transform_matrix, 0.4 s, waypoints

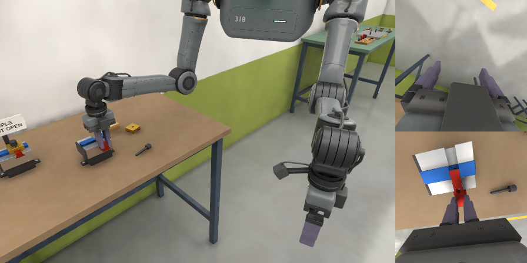R 447 -456 95, 0 0 -100, -91 42 0, 17. L 594 243 146, 0 0 -100, 100 -8 0, 94. Base. Camera 1064 158 644, -79 -32 -53, -37 93 -1
right matrix: -0.416 -0.909 -0.001 0.447 -0.909 0.416 0.001 -0.456 0.000 0.001 -1.000 0.095; gripper: 0.017
left matrix: 0.084 0.996 0.001 0.594 0.996 -0.084 -0.001 0.243 -0.001 0.001 -1.000 0.146; gripper: 0.094
base: 0.000 0.000 0.000

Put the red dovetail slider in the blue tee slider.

right matrix: -0.416 -0.909 -0.003 0.436 -0.909 0.416 0.000 -0.481 0.001 0.003 -1.000 0.095; gripper: 0.000
